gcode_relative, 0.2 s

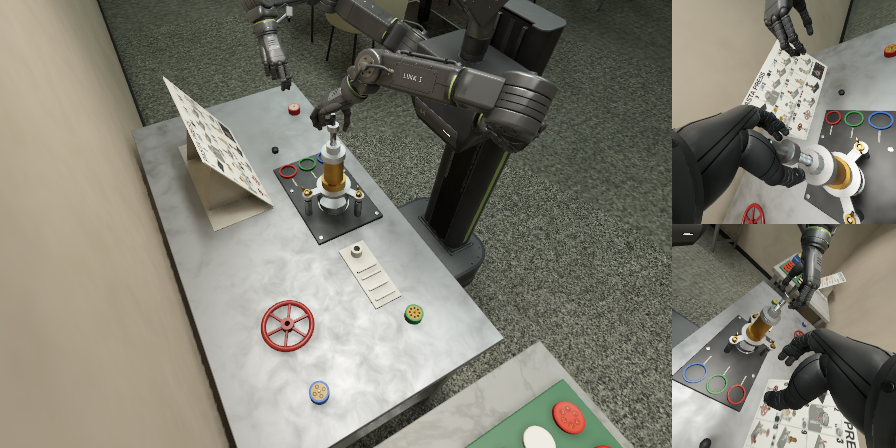R 493 -238 322, 0 0 -100, 11 99 0, 45, tips 13 10 104, 20 68 106, 5 68 105, -8 34 55, -17 33 50. L 455 -19 307, 0 1 -100, -76 65 1, 49, tips 13 -8 105, 20 -70 105, 5 -70 105, -8 -34 55, -18 -33 50. Base. Camera 816 653 916, -29 -53 -80, -88 48 0

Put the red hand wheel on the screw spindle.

T1 G91 G1 X0.0 Y0.0 Z0.0 A0.0 B0.0 C0.0 S45.7
T2 G91 G1 X-0.1 Y1.1 Z22.7 A-0.1 B-0.2 C0.2 S48.8
